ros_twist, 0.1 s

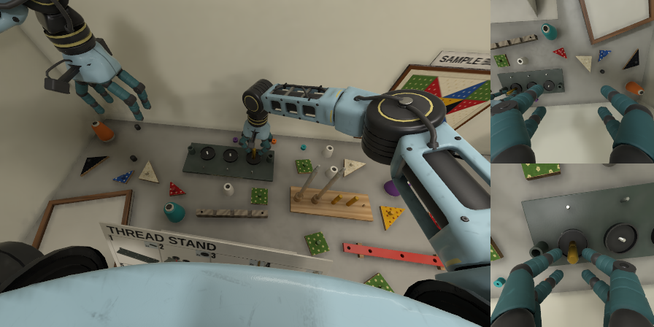R 527 5 65, 0 0 -100, 15 99 0, 27, tips 19 -22 131, 19 22 131, -19 22 131, -19 -22 131. L 434 317 313, 0 -1 -100, 13 99 0, 80, tips 18 48 131, 19 -48 131, -19 -49 131, -19 48 131. Base. Head 5 59. Camera 122 8 622, 51 4 -86, 9 -100 0

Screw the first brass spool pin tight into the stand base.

right_twist: {linear: {x: -0.003, y: 0.025, z: 0.001}, angular: {x: 0.00, y: 0.01, z: 1.42}}
right_gripper: {position: 0.027}
right_thumb: {thumb_x: 0.000, thumb_y: 0.000, thumb_z: 0.000}
right_index: {index_x: 0.000, index_y: 0.000, index_z: 0.000}
right_middle: {middle_x: 0.000, middle_y: 0.000, middle_z: 0.000}
right_ring: {ring_x: 0.000, ring_y: 0.000, ring_z: 0.000}
left_twist: {linear: {x: 0.000, y: 0.000, z: 0.000}, angular: {x: 0.00, y: 0.00, z: 0.00}}
left_gripper: {position: 0.081}
left_thumb: {thumb_x: 0.000, thumb_y: 0.000, thumb_z: 0.000}
left_index: {index_x: 0.000, index_y: 0.000, index_z: 0.000}
left_middle: {middle_x: 0.000, middle_y: 0.000, middle_z: 0.000}
left_ring: {ring_x: 0.000, ring_y: 0.000, ring_z: 0.000}
cmd_vel: {linear: {x: 0.000, y: 0.000}, angular: {z: 0.00}}
head: {pan: 0.00, tilt: 0.00}
